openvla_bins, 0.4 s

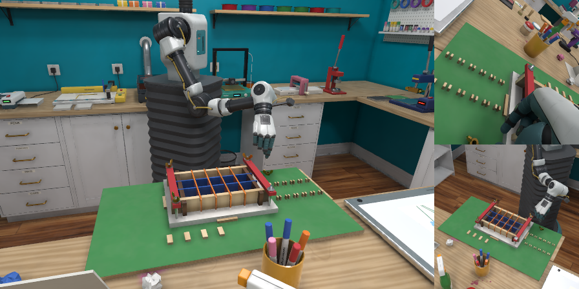R 178 31 1011, -3 92 39, 0 39 -92, 5, tips 15 32 124, 15 61 125, 6 44 74, -10 40 66, -22 39 59. Base. Camera 522, 2 -92 -39

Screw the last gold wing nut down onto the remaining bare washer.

128 154 140 128 130 129 14 128 128 128 128 128 128 128 128 128 128 128 128 128 128 128 128 128 128
